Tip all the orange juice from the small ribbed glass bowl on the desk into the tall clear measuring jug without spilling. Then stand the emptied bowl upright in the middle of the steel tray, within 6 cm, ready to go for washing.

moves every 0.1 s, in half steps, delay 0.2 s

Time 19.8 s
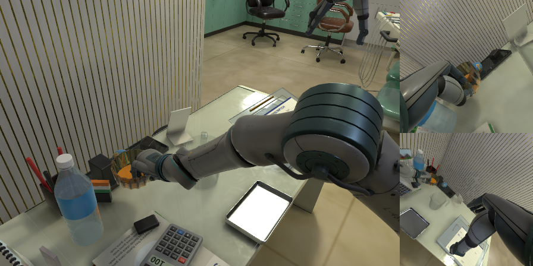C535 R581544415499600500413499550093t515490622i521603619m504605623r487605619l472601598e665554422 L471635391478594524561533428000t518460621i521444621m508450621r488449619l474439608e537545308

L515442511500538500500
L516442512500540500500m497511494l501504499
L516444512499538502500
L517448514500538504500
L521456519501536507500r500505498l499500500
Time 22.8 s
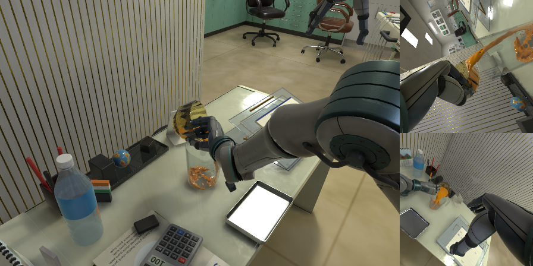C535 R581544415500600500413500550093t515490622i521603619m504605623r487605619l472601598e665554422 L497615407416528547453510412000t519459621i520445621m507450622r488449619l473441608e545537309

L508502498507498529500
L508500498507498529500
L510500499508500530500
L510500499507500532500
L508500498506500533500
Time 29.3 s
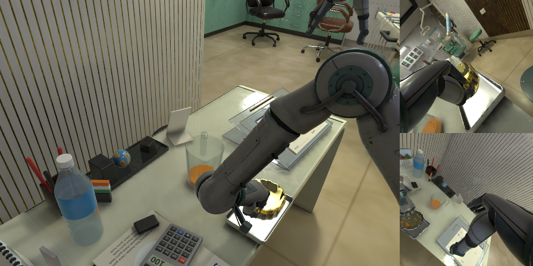C535 R581544415499600500413499550093t515490622i521603619m504605623r487605619l472601598e665554422 L543652374516597519420524445002t520462622i520442622m506448622r488448619l474442607e556541341

Lt496519500i500486501m500483501r500480501l498484500
Lt496513501i501489501m499489500r500485500l500488500
Lt497504500i501498499m497495499l500493499
hold
hold
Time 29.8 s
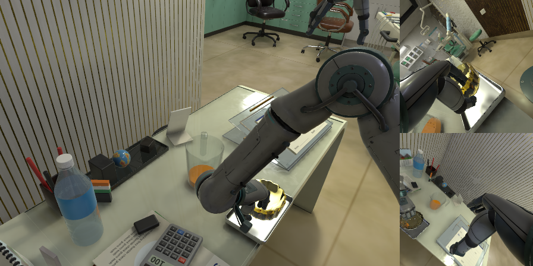C535 R581544415499600500413499550093t515490622i521603619m504605623r487605619l472601598e665554422 L543652373517597519420524445036t516479622i521426624m506430623r488427619l473427608e556541341

Lm499499500
hold
L498492499
L498482496
L494468494
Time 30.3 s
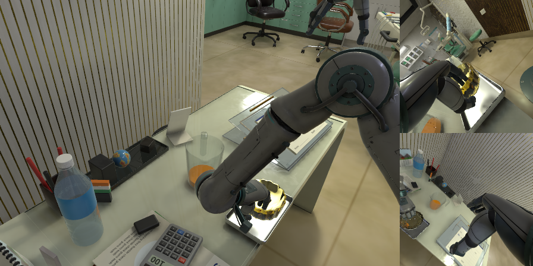C535 R581544415499600500413499550093t515490622i521603619m504605623r487605619l472601598e665554422 L543651373517597519420524445036t515478622i521427623m504427623r488427619l473425608e557541340

L491454492
L487440490
L484430488
L483430490
L482436492
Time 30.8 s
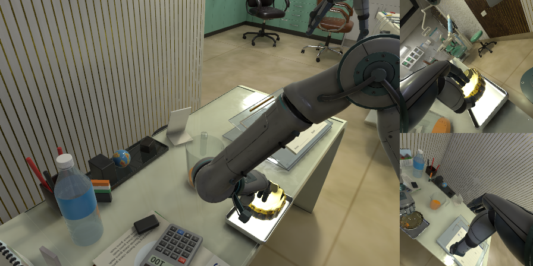C535 R581544415499600500413499550093t515490622i521603619m504605623r487605619l472601598e665554422 L540637371516597519420524445036t515478622i521427623m504427623r488427619l473425608e562533335

L485452494
L491468495
L497484498
hold
hold
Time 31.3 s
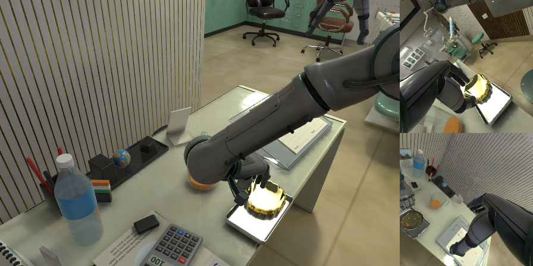C535 R581544415499600500413499550093t515490622i521603619m504605623r487605619l472601598e665554422 L537625369516597519420524445036t515478622i521427623m504427623r488427619l473425608e566529330

hold
hold
hold
hold
hold
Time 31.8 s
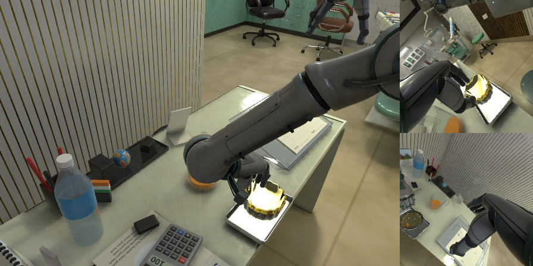C535 R581544415499600500413499550093t515490622i521603619m504605623r487605619l472601598e665554422 L537625369517597519420524445036t515478622i521427623m504427623r488427619l473425608e566529330

hold
hold
hold
hold
hold
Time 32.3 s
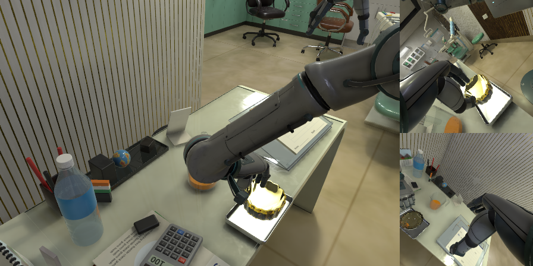C535 R581544415499600500413499550093t515490622i521603619m504605623r487605619l472601598e665554422 L537625369517597519420524445036t515478622i521427623m504427623r488427619l473425608e566529330

hold
hold
hold
hold
hold
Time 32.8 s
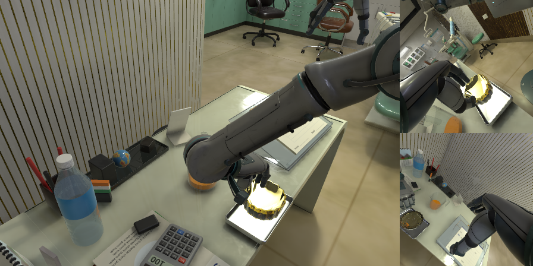C535 R581544415499600500413499550093t515490622i521603619m504605623r487605619l472601598e665554422 L537625369517597519420524445036t515478622i521427623m504427623r488427619l473425608e566529330

done
